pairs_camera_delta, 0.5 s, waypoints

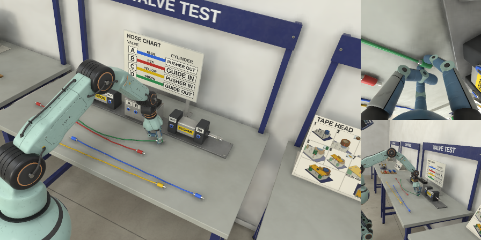R -117 97 1542, 14 78 61, 99 -16 -3, 21, tips 0 25 113, 14 7 150, -14 7 150. Base. Camera 1032, 11 -79 -60

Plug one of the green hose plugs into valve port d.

position x=+2 y=-8 z=-7 rotation rx=+0.0 ry=-0.1 rz=+0.1 grip=-15 thumb thumb_x=+0 thumb_y=+0 thumb_z=-1 index index_x=-4 index_y=-2 index_z=-2 middle middle_x=+5 middle_y=-2 middle_z=-2 | base forward=+0 left=+0 turn_left=+0.0
